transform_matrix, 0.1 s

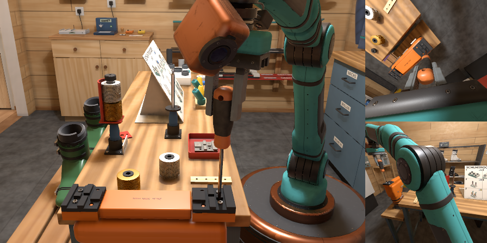R 866 -168 1119, 3 -2 -100, 17 99 -2, 31. Camera 1338 -55 1292, -87 -33 -37, -36 93 1
matrix: -0.986 0.166 0.026 0.866 0.166 0.986 -0.021 -0.168 -0.029 -0.016 -0.999 1.119; gripper: 0.031

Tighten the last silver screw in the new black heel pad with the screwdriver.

matrix: -0.914 -0.406 0.029 0.865 -0.406 0.914 0.006 -0.167 -0.029 -0.006 -1.000 1.120; gripper: 0.021
